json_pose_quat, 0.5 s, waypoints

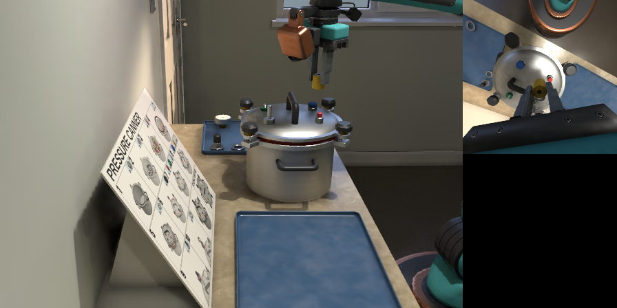R 519 13 1135, 0 -1 -100, -57 82 -1, 26. Camera 820 1115 1439, -9 -91 -40, -100 9 0
{"arm": {"position": [0.519, 0.013, 1.135], "rotation": [0.000, 0.301, -0.954, 0.005], "gripper": 0.026}}

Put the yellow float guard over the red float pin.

{"arm": {"position": [0.519, 0.044, 1.096], "rotation": [-0.001, 0.337, -0.941, 0.002], "gripper": 0.000}}
